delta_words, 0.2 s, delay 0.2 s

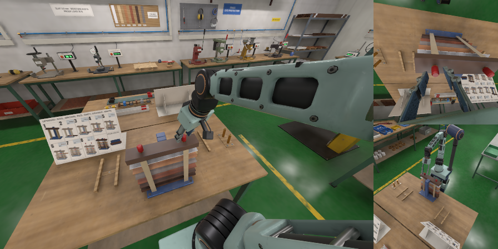R -12 363 379, -26 90 34, -77 2 -64, 48. Base. Head -20 39. Camera 718, 0 63 78, 100 0 0

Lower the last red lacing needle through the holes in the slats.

R right 13 up 64 near 17 tipaway 0 open 22 B500500500
